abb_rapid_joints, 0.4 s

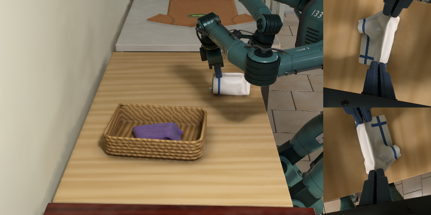R joints 109 -4 -99 107 -82 97 -77, 321 29 83, 23 -32 -92, 6 -94 34, 2. L joints 88 31 -82 99 107 -83 -111, 420 35 85, -19 -34 -92, -6 94 -33, 2. Torso joints 254. Base. Camera 507 1676 758, 6 -90 -44, -100 -6 -2
T_ROB_R: MoveAbsJ [108.7,-3.8,-98.7,107.2,-81.8,97.3,-77.4], vmax, fine, tool0;
T_ROB_R: g_MoveTo 2.0;
T_ROB_L: MoveAbsJ [87.7,31.2,-82.1,98.5,107.0,-82.8,-111.3], vmax, fine, tool0;
T_ROB_L: g_MoveTo 1.9;
Set_torso [254.3];
Set_base [0.0,0.0,0.0];

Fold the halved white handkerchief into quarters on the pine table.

T_ROB_R: MoveAbsJ [107.3,-9.2,-100.8,102.4,-82.2,98.3,-77.5], vmax, fine, tool0;
T_ROB_R: g_MoveTo 0.0;
T_ROB_L: MoveAbsJ [84.4,35.7,-81.3,101.0,106.4,-79.9,-114.7], vmax, fine, tool0;
T_ROB_L: g_MoveTo 0.5;
Set_base [0.0,0.2,0.0];
